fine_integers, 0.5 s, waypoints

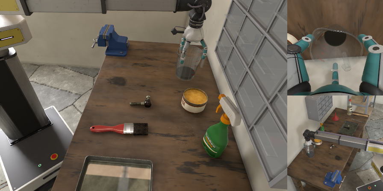R 627 766 124, 0 3 -100, -18 98 3, 121, tips 0 -66 147, 60 36 147, -59 35 147. Camera 1071 55 604, -53 50 -69, 66 75 4
62741,76620,12413,-2843,31215,408,12076,0,-6648,14705,5991,3648,14683,-5892,3500,14702

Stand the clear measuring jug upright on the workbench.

62747,76611,12381,-2843,31215,408,14210,0,-8160,14703,7012,4106,14681,-7078,4092,14708
